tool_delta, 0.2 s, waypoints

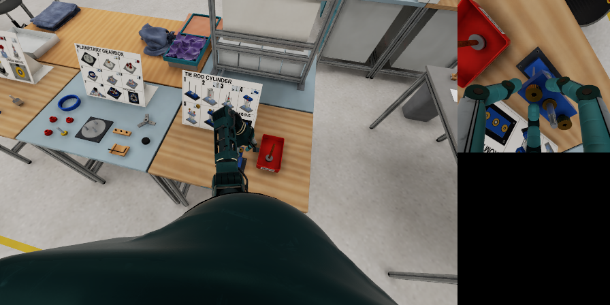R 55 759 450, 1 100 -1, -100 1 -8, 41, tips 0 -29 152, 25 14 152, -25 14 152. Base. Camera 1720, 0 87 50, 100 0 0

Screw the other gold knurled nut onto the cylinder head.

R500500503500499473500t500500500i500500500m499500500 B500500500
